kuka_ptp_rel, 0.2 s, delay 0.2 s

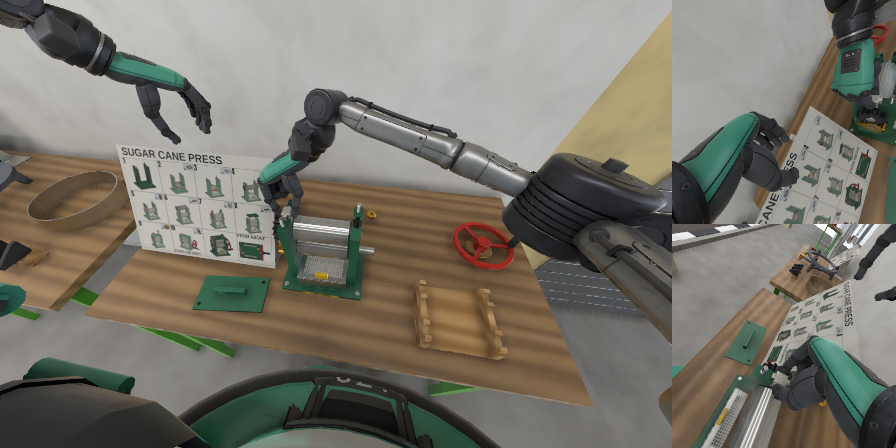R joints 81 4 -80 76 97 -69 -19, 395 178 225, -18 -8 -98, -1 100 -8, 7, tips 15 30 124, 16 59 126, 7 45 63, -10 42 56, -22 41 51. L joints 78 84 -58 101 105 -73 -19, 462 375 350, 0 -1 -100, -81 59 0, 42, tips 15 -19 125, 21 -76 125, 4 -75 125, -12 -76 122, -27 -78 109. Torso joints 340. Base. Head 10 48. Camera 95 14 573, 63 12 -77, 17 -98 -1

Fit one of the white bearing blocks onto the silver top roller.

R: PTP_REL {A1 0.25, A2 -0.14, A3 0.28, A4 -0.09, A5 0.10, A6 -0.33, A7 0.14}
R: GRIP(0.0)
L: PTP_REL {A1 0.01, A2 -0.08, A3 0.00, A4 -0.08, A5 -0.03, A6 -0.03, A7 -0.01}
L: GRIP(42.2)
